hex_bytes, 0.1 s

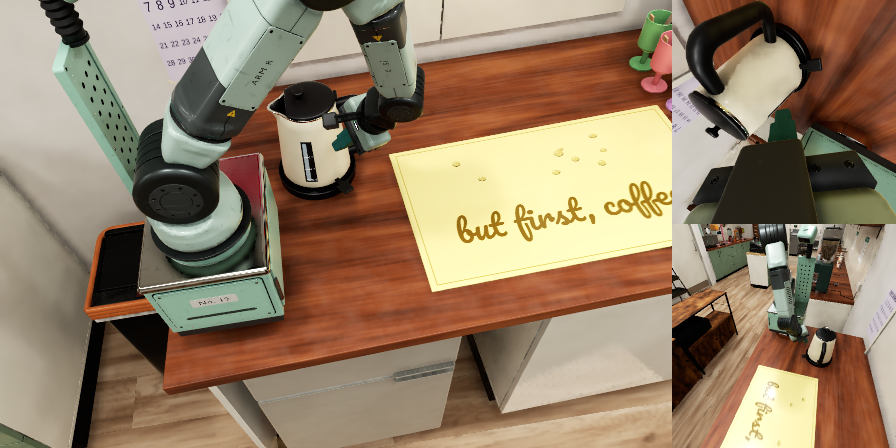R -58 733 740, -50 80 34, 37 55 -75, 0. Camera 1819, -7 80 59, 100 9 0

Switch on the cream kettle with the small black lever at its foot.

83F8858F27FB7AD7FBFFA
